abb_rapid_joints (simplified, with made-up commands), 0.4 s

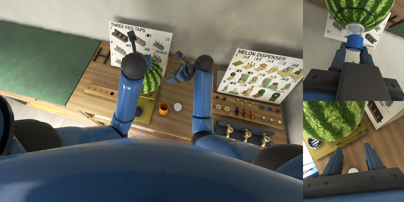R joints -6 11 112 27 -102 136, 525 -67 227, 25 48 -84, 88 -48 -2, 50. L joints -28 12 140 -25 -109 -164, 499 94 385, 72 7 -69, -10 100 0, 35. Torso joints 741. Base. Camera 89 6 864, 40 4 -91, 9 -100 0
T_ROB_R: MoveAbsJ [-6.2,10.8,111.7,27.2,-101.8,135.8], v10, fine, tool0;
T_ROB_R: g_MoveTo 49.7;
T_ROB_L: MoveAbsJ [-27.9,11.7,139.9,-24.6,-108.8,-163.8], v10, fine, tool0;
T_ROB_L: g_MoveTo 34.6;
Set_torso [741.5];
Set_base [0.0,0.0,0.0];

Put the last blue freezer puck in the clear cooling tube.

T_ROB_R: MoveAbsJ [-6.2,10.9,111.5,27.2,-101.7,135.8], v10, fine, tool0;
T_ROB_L: MoveAbsJ [-25.9,13.1,136.8,-22.9,-106.9,-164.0], v40, fine, tool0;
T_ROB_L: g_MoveTo 29.8;
Set_base [-0.1,0.0,0.0];
